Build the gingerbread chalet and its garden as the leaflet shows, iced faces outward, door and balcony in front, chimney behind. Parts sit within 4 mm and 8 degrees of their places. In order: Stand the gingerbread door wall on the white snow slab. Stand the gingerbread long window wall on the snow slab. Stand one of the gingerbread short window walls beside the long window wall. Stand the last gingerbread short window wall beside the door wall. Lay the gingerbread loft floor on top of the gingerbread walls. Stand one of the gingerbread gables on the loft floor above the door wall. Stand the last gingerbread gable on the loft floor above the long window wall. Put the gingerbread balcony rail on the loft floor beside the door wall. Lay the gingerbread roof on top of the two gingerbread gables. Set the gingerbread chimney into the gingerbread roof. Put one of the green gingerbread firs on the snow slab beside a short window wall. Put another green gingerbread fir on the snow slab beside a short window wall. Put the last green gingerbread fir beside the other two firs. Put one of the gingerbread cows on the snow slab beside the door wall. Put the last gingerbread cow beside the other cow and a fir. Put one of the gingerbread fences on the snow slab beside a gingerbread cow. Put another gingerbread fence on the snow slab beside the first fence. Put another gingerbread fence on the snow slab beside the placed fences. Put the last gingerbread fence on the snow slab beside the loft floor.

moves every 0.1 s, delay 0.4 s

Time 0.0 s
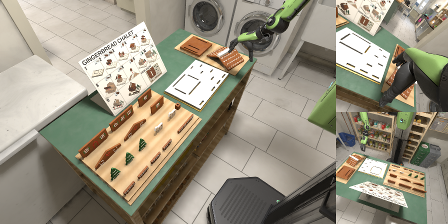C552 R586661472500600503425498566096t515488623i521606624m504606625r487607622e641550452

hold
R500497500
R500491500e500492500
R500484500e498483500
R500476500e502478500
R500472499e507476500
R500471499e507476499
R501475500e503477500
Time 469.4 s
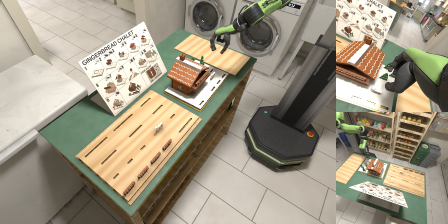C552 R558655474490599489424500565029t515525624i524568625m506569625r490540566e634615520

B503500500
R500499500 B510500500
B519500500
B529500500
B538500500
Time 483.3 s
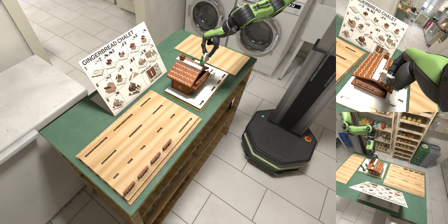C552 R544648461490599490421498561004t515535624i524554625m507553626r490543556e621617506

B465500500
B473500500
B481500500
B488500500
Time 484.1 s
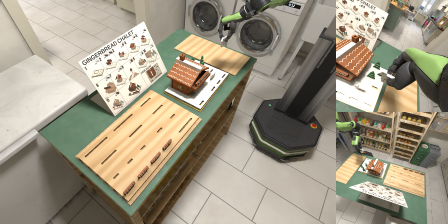C552 R567648489490599490421498561004t515535624i524554625m507553626r490543556e643617534

hold
hold
R500501501501500499500
R498503501502499498500
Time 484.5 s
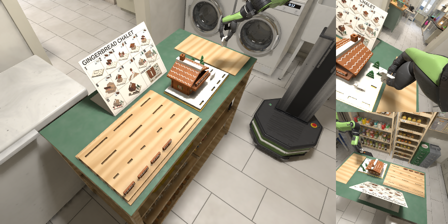C552 R567649490491599490421498561004t515535624i524554625m507553626r490543556e644617535

R497504502503498498500
R497505503503498497500
R495507504504497497500
R491509503503497497500
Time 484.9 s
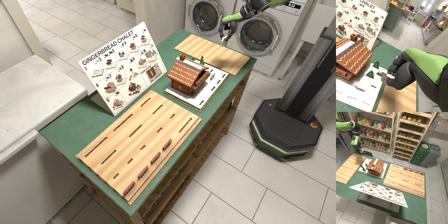C552 R567649490491599491421498561004t515535624i524554625m507553626r490543556e644617535

R488510501501498499500
R486510498498499501500
R488507497496500503500
R491505497496501504500
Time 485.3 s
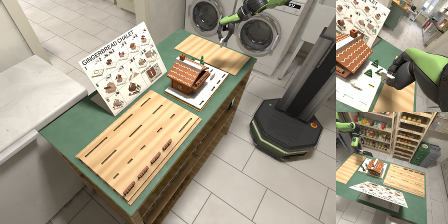C552 R566651491496600495419499558004t515535624i524554625m507553626r490543556e643616533

R495503497496501503500
R497502498497501502500
hold
hold
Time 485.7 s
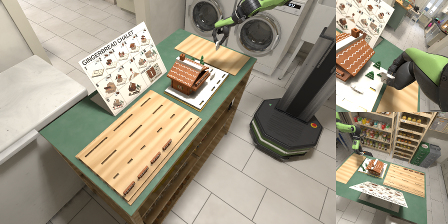C552 R560655491495600493418500557004t515535624i524554625m507553626r490543556e642615530

hold
R500500500
R500503500e500504500
R500510499e500510500
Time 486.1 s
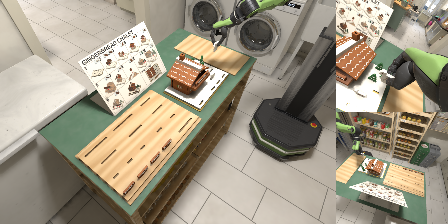C552 R559656490492599489418500558004t515535624i524554625m507553626r490543556e642615530

R500517499t501511497i499496499m499494497e500517500
R500523499e500521500
R500527500e501523499
R501526500e501523500
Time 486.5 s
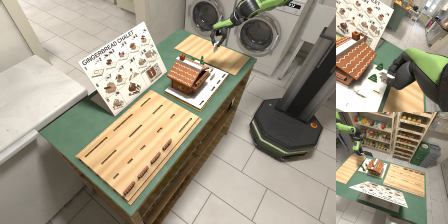C552 R558657490492599489418500558004t515535624i524554625m507553626r490543556e642616530

R501523500e500522500
R500522500e500522500
R500521500e500522500
R500521499e500522500
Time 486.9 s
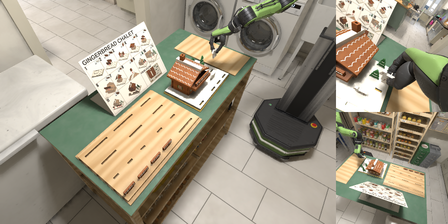C552 R558668490492599489418500558004t515535624i524554626m506554626r490543556e642624530

R500522499e500522500
R500523500e500522500
R500522500e500522500
R500518500e499521500
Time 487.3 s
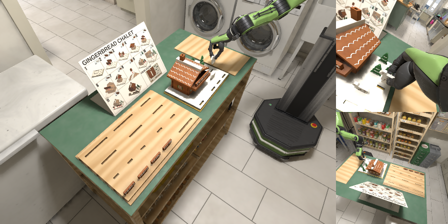C552 R558677490492599489418500558004t515535624i524554626m506554626r490543556e642634530

R500511500e499517500
R501504500
hold
hold
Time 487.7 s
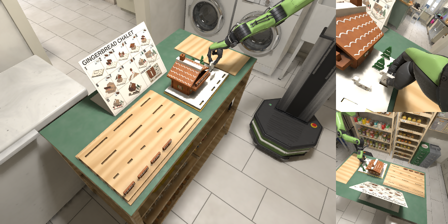C552 R558687490492599489418500558004t515535624i524554626m506554626r490543556e642644530

R500501500
hold
hold
hold
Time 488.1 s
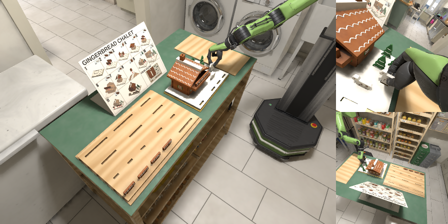C552 R559689490492599489418500558004t515535624i524554626m506554626r490543556e642648530

R500500500
R500501500500499501500
R500502499
R500502500500499501500
hold
Rt501510497i499494498
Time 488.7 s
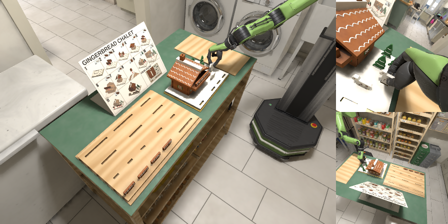C552 R558689490492599489418500558004t515535624i524554626m506554626r490543556e642648530

hold
R500500499
hold
hold
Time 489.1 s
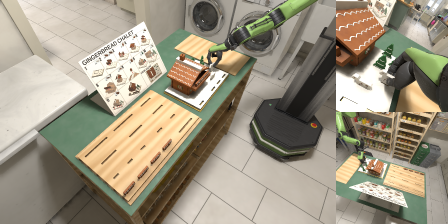C552 R558690490491599489418499557004t515535624i524554626m506554626r490543556e643649531

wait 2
R500501500
R500502500
R500503500e500504501
R501503500
R500503500
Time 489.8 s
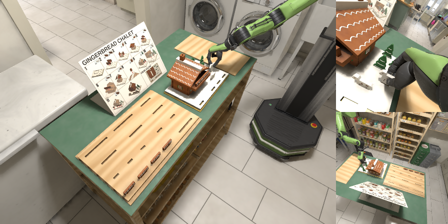C552 R558690489491599489417499556003t515535624i524554626m506554626r490543556e642648531

R500503499e500504500
R500505499
R500505499
R500504500e500504501
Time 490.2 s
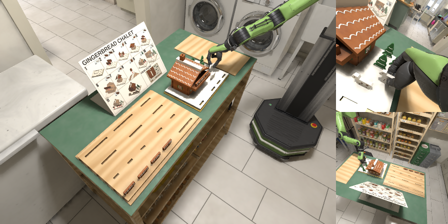C552 R558691490491599489418499557003t515535624i524554626m506554626r490543556e643650531

R501504500e500506501
R500503500
R500502500
R500502500
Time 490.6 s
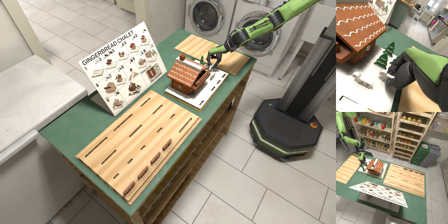C552 R558693489491599489417499556003t515535624i524554626m506553626r490543556e642651531

hold
R500500500
hold
hold
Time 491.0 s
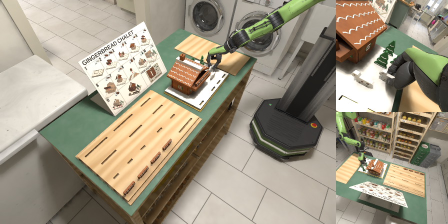C552 R558694490491599489418499557003t515535624i524554626m506553626r490543556e642653531

hold
hold
Rt500506499i499497499m500497499
Rt500501500i500499500m500499500
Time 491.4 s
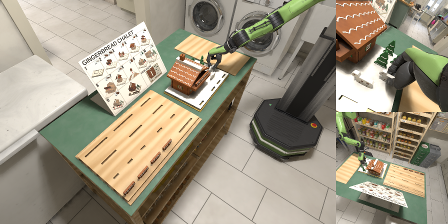C552 R558694490491599489418499557003t515535624i524554626m506553626r490543556e642653531

Rt500499500i500501500m500501500
Rt500498500i500503500m500503500
Rt500497500i500504500m500504500
Rt500493500i500510500m500510500r500499502
Ri500510500m500510500r500499505
Rt500497500r500497506
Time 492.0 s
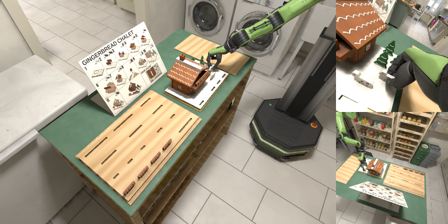C552 R558694490491599489418499557006t515533625i524554626m506554626r490543556e642653531

Ri500503500r500498506
Rt500501500r500499505
hold
Rr500500502
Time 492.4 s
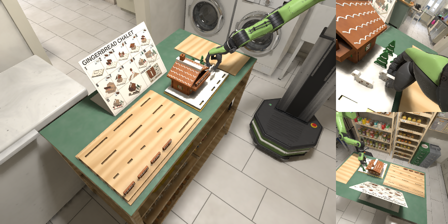C552 R558694490491599489418499557020t515528625i524563626m506563626r490542558e643653531

Rr500500501
hold
hold
R500499500
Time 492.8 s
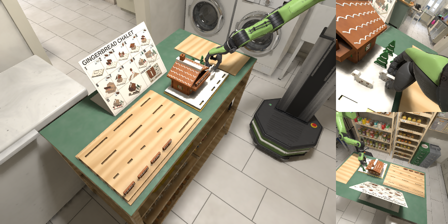C552 R558694490491599489418499557023t515528625i524566626m506566626r490540565e643653531

R500495500e500495500
R500488500e500488500
R500482500e500482500
R501477500e500479500
R501473500e499478500
R500474500e499478500
R500478500e500479500
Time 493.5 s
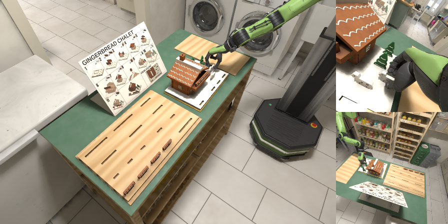C552 R558692490491599489418499557023t515528625i524566626m506566626r490540566e642651531

R500479500e500479500
R500479500e500479500
R500479500e500479500
R500479500e500479500
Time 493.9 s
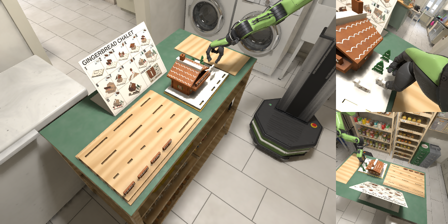C552 R558681489491599489418499557023t515528625i524566626m506566626r490540566e642641531

R501479500e500479500
R501479500e500479500
R500479500e500479500
R500479500e500479500
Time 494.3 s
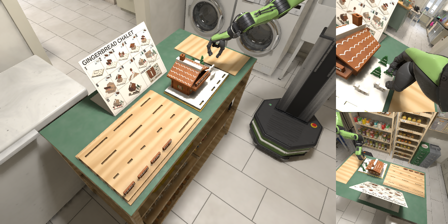C552 R558672489491599489418499557023t515528625i524566626m506566626r490540566e642632531

R500479500e500479500
R500479500e500479500
R500481500e500479500
R501485500e501480500
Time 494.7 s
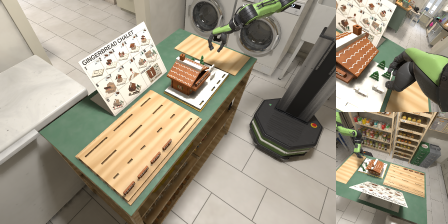C552 R558663489491599489418499557023t515528625i524566626m506566626r490540566e642623531

R501492500e501488500
R500497500e501496500
hold
hold
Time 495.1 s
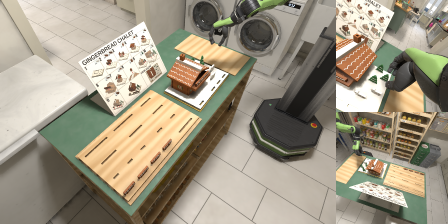C552 R558654489491599489418499557023t515528625i524566626m506566626r490540566e642614531

hold
hold
B502500500
B509500501
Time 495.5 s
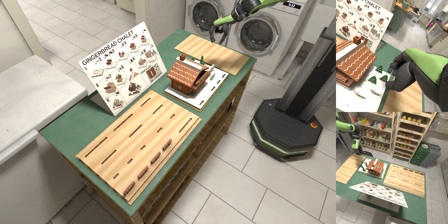C552 R558652490491599489418499557023t515528625i524566626m506566626r490540566e642611531

B519500503
B529500504
B539500506
B548500507
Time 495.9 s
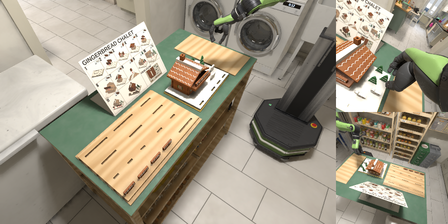C552 R558652489491599489418499557023t515528625i524566626m506566626r490540566e642611531

B555500508
B561501509
B565501510
B568501509
